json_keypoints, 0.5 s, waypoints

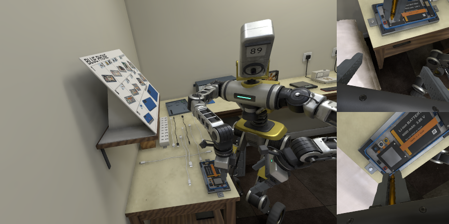R 472 117 60, 0 0 -100, -90 -44 0, 9. L 409 213 67, 25 -56 -79, -92 -40 0, 107. Base. Camera 899 425 612, -51 -75 -41, -77 62 -17
{"right": {"points": [471.9, 116.7, 179.6, 485.3, 123.0, 59.6, 459.0, 110.2, 59.6]}, "left": {"points": [379.0, 280.9, 161.6, 350.1, 187.9, 66.9, 467.0, 238.6, 67.2]}, "base": [0.0, 0.0, 0.000]}

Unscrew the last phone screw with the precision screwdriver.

{"right": {"points": [471.8, 117.3, 180.6, 482.0, 115.8, 60.7, 462.1, 118.4, 60.6]}, "left": {"points": [378.3, 281.0, 161.6, 349.4, 188.0, 66.8, 466.4, 238.6, 67.2]}, "base": [-0.1, 0.0, 0.000]}
